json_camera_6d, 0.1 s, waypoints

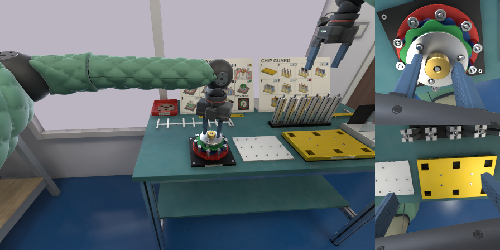R 493 -219 567, 0 84 54, 97 -13 19, 110. L 89 28 570, 0 84 54, 91 22 -34, 40. Base. Camera 425, 0 -84 -54
{"right": {"position": [0.493, -0.219, 0.567], "rotation": [-0.229, -0.527, 0.818, 0.973, -0.126, 0.191], "gripper": 0.110}, "left": {"position": [0.089, 0.028, 0.570], "rotation": [0.407, -0.493, 0.769, 0.913, 0.222, -0.341], "gripper": 0.040}, "base": [0.000, 0.000, 0.000]}

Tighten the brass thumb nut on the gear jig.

{"right": {"position": [0.494, -0.219, 0.568], "rotation": [-0.229, -0.528, 0.818, 0.973, -0.127, 0.191], "gripper": 0.110}, "left": {"position": [0.088, 0.029, 0.569], "rotation": [0.152, -0.534, 0.832, 0.988, 0.084, -0.127], "gripper": 0.040}, "base": [0.000, 0.000, 0.000]}
